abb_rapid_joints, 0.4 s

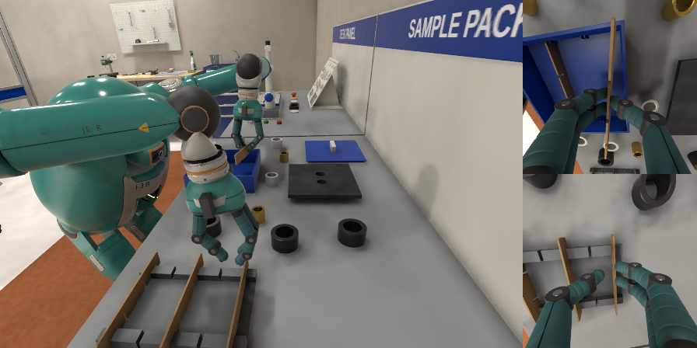R joints 115 77 -78 90 100 -85 23, 582 -287 931, 11 4 -99, 95 28 11, 14, tips 0 -16 145, 12 15 147, -12 15 146. L joints 113 72 -64 120 -71 91 83, 417 139 948, -5 -10 -99, 99 12 -7, 0, tips 0 7 144, 12 -7 146, -12 -7 146. Torso joints 380. Base. Camera 780 -595 1247, -36 83 -43, 93 38 -5
T_ROB_R: MoveAbsJ [115.2,77.0,-78.1,90.1,99.7,-85.5,23.1], vmax, fine, tool0;
T_ROB_R: g_MoveTo 13.6;
T_ROB_R: Set_thumb [0.0,-16.1,145.1];
T_ROB_R: Set_index [11.5,14.6,146.7];
T_ROB_R: Set_middle [-11.5,14.7,146.4];
T_ROB_L: MoveAbsJ [113.1,71.5,-64.5,119.6,-70.8,91.1,82.9], vmax, fine, tool0;
T_ROB_L: g_MoveTo 0.0;
T_ROB_L: Set_thumb [0.0,6.7,144.4];
T_ROB_L: Set_index [11.5,-7.2,145.9];
T_ROB_L: Set_middle [-11.5,-7.2,146.0];
Set_torso [379.9];
Set_base [0.0,0.0,0.0];

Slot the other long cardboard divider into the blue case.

T_ROB_R: MoveAbsJ [113.8,75.7,-77.8,79.5,99.1,-86.9,13.8], vmax, fine, tool0;
T_ROB_R: g_MoveTo 13.8;
T_ROB_R: Set_middle [-11.5,14.4,146.3];
T_ROB_L: MoveAbsJ [114.1,70.8,-64.4,125.3,-69.0,88.5,99.2], vmax, fine, tool0;
T_ROB_L: Set_thumb [0.0,-16.4,129.9];
T_ROB_L: Set_index [11.5,11.2,136.7];
T_ROB_L: Set_middle [-11.5,11.2,136.7];
